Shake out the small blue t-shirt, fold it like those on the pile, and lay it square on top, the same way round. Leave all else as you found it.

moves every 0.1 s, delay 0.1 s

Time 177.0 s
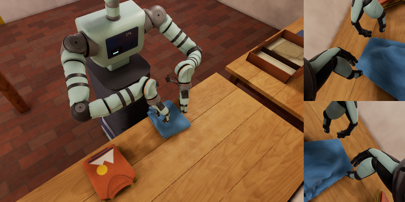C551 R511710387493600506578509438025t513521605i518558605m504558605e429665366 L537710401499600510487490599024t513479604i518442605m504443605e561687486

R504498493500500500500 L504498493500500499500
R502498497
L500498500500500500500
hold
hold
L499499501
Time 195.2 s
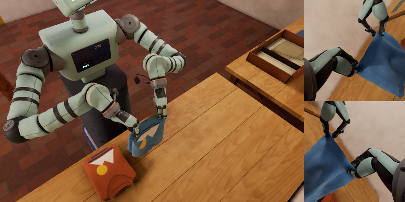C551 R481666339522597487583474451002t512527605i518541605m502542607e383650333 L505666357506597475474526593002t512471604i518457606m504456607e528669444

B500439500
B500443500
B500450500
B500458500
B500467500
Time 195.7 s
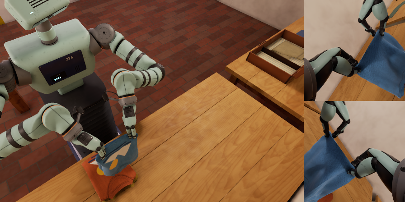C551 R456666320523597487583474451002t512527605i518541605m502542607e357650313 L480666339507597476474525593002t512471604i518457606m504456607e502669424

B500476500
B500487500
hold
hold
hold
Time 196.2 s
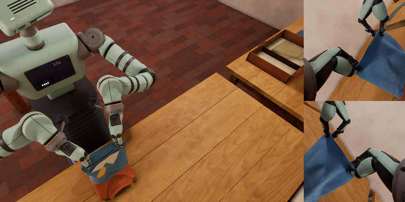C551 R445666312523597487583474451002t512527605i518541605m502542607e349650306 L469666330507597476474525593002t512471604i518457606m504456607e493669418

hold
hold
hold
hold
hold
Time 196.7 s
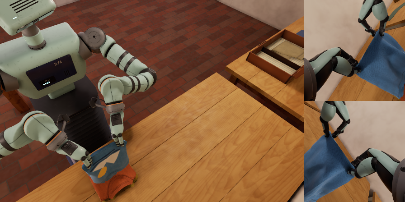C551 R446666312522597487583474451002t512527605i518541605m502542607e348650306 L470666331507597475474525593002t512471604i518457606m504456607e493669417

hold
hold
hold
R500498498 L500498499
R503499496499500499500 L502499496499499500500
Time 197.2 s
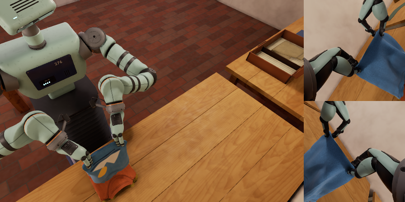C551 R446666312522597487583474451002t512527605i518541605m502542607e348650306 L470666331507597475474525593002t512471604i518457606m504456607e493669417

R505499493499501498500 L505499493498499499500
R506499490499501498500 L508499491498498499500
R508499488498501498500 L509499488497498499500
R509499486498501498500 L509499487496498499500
R509500486498501497500 L509499487496498499500
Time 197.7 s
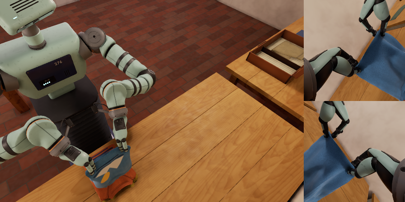C551 R450667306525596485582471450002t512527605i518541605m502542607e350651307 L474667325508596472472529592002t512471604i518457606m504456607e492670416

R509500487498502497500 L509500487497498499500
R508500487498502497500 L509500487497498499500
R508501487498501497500 L509500488496498499500
R509502487498501498500 L509502488496498499500
R509503488498501498500 L509504488497498499500
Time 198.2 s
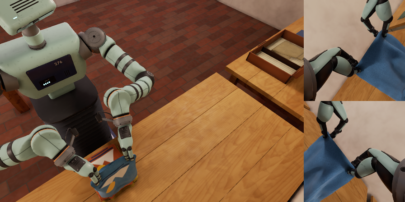C551 R456668298529594481579466449002t512527605i518541605m502542607e353654307 L479668317511594467469534589002t512471604i518457606m504456607e490670413

R508505488499501498500 L509505489498498499500
R508507488499502498500 L509506489498499499500
R508508488498502497500 L508508489497499499500
R508509489 L508509489497498499500
R507509490498501498500 L507508490
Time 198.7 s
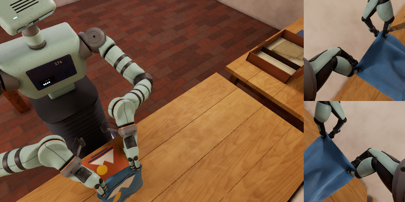C551 R461672291531593479576462448002t512527605i518541605m502542607e356657309 L485672310513592464467538586002t512471604i518457606m504456607e489671412

R506508492 L506507492498499499500
R504506495499501499500 L504505495498499499500
R502503497499501499500 L503503497
R500501499 L501501499
R499499500
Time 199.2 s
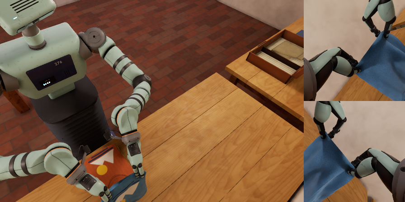C551 R464676287532592477575460447002t512527605i518541605m502542607e359659310 L488676306515592463466540585002t512471604i518457606m504456607e487672410

L499498501499500500500
L500498502
hold
hold
hold
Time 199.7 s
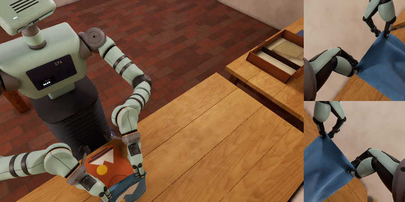C551 R464676287533592476575460447002t512527605i518541605m502542607e359660310 L488676306515591462466541585002t512471604i518457606m504456607e487673411

hold
L499498501
hold
hold
hold
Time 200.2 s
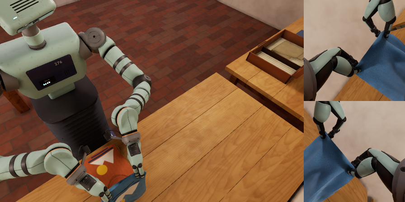C551 R464676287533592476575460447002t512527605i518541605m502542607e359660310 L488676306515591462466541585002t512471604i518457606m504456607e487673411

hold
hold
hold
R499501501 L500501501
R499504501500500499500 L500504501
R499507501 L499507502
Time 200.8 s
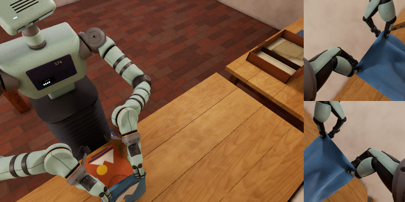C551 R464677287533592476575460447002t512527605i518541605m502542607e358660310 L488677306515591462466541585002t512471604i518457606m504456607e487673411

R499508502 L499509502500500499500
R499510502 L499511502
R499512502 L499512502
R498512502 L498511502
R496510504500500499500 L497510504
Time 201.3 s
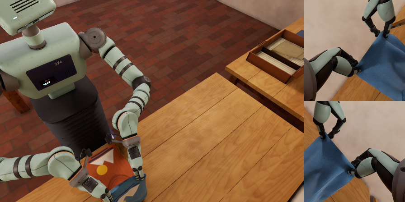C551 R464684288533591477575459447002t512527605i518541605m502542607e358664311 L487684306515591462466541585002t512471604i518457606m504456607e486676412

R493509508 L494508508499500499500
R491507512499500499500 L491507512
R489506514 L489506515499500500500
R488504515e489506500 L489504516499500500500
R488502515500500499500e490504500 L489503515499500500500
